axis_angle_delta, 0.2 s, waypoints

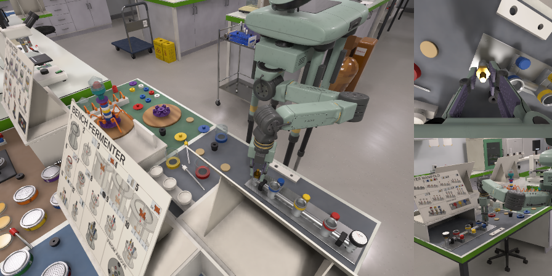R 590 221 70, 0 0 -100, -40 92 0, 24. Base. Camera 1098 486 729, -52 -54 -66, -71 70 -2

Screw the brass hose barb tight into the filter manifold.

position: 0.1 0.1 0.1; rotation: 0.02 0.00 1.00 1.2; gripper: 3.8
base: 0.0 0.0 0.0
